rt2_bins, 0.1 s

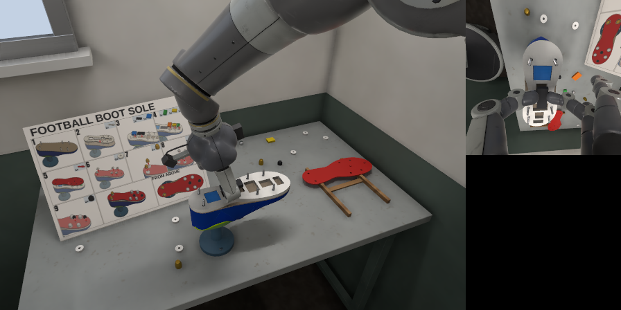R 562 397 179, 15 -17 -97, 94 34 8, 13, tips 0 -21 158, 30 98 176, 0 16 160, -30 95 176. Base. Camera 27 379 656, 81 0 -59, -1 -100 -2

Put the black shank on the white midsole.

0 128 128 126 132 129 129 255 128 128 128 128 128 128 128 128 128 128 128 128 128 128 128
